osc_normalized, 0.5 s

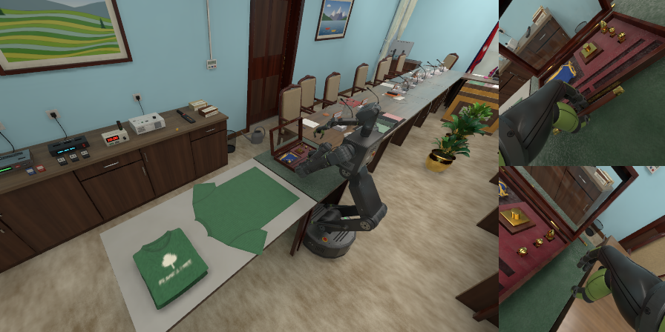R 500 -301 112, 0 0 -100, 97 25 0, 40, tips 15 20 125, 24 74 126, 7 74 125, -10 40 66, -21 39 60. L 332 23 63, -6 -1 -100, -100 -1 6, 11, tips 15 -32 124, 23 -58 126, 6 -57 125, -10 -43 56, -22 -42 51. Base. Camera -379 1450 1147, 57 -54 -62, -66 -75 4

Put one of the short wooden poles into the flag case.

[-0.002, -0.002, -0.001, 0.000, 0.000, 0.000, 0.17, 0.000, 0.000, 0.000, 0.000, 0.000, 0.000, 0.000, 0.000, 0.000, 0.000, 0.000, 0.000, 0.000, 0.000, 0.000, 0.241, 0.265, 0.009, 0.007, 0.141, 0.011, 1.00, 0.000, 0.000, 0.000, 0.000, 0.000, 0.000, 0.000, 0.000, 0.000, 0.000, 0.000, 0.000, 0.000, 0.000, 0.000, 0.000, 0.000, 0.000]
